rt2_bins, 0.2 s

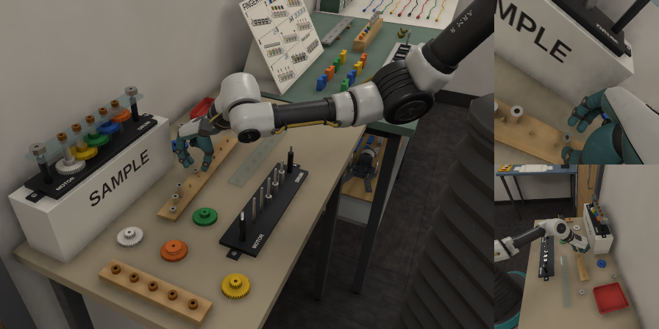R 495 -479 38, 3 0 -100, 71 -70 2, 27, tips 15 26 124, 24 68 125, 6 68 125, -10 40 66, -21 39 59. Base. Camera 605 302 608, -23 -77 -59, -96 28 0

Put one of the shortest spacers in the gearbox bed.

0 129 127 131 127 131 128 184 128 128 128 128 128 128 128 128 128 128 128 128 128 128 128 128 128 128
